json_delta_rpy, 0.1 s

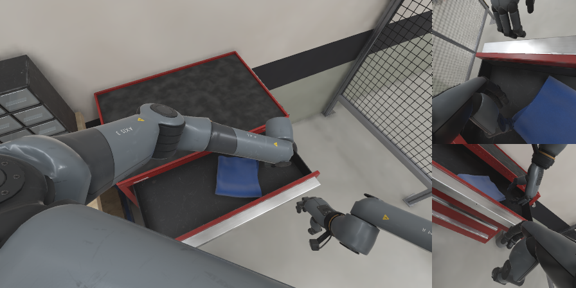R 393 -193 902, -6 -6 -100, 86 50 -8, 52, tips 16 13 123, 27 81 124, 6 81 125, -16 81 121. L 553 -17 922, 11 48 -87, -21 86 46, 30, tips 17 -23 123, 26 -69 125, 6 -70 124, -15 -70 121. Camera 115 24 1663, 50 18 -84, 34 -94 0

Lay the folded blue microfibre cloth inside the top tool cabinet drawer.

{"left": {"position": {"x": -1.1, "y": 2.9, "z": -2.3}, "rotation": {"roll": -3.8, "pitch": 0.2, "yaw": -0.5}, "grip": 0.29, "thumb": {"thumb_x": -0.1, "thumb_y": -2.2, "thumb_z": 0.0}, "index": {"index_x": -0.2, "index_y": 2.9, "index_z": 0.3}, "middle": {"middle_x": 0.0, "middle_y": 1.1, "middle_z": -0.1}, "ring": {"ring_x": 0.2, "ring_y": 1.1, "ring_z": 0.0}}}
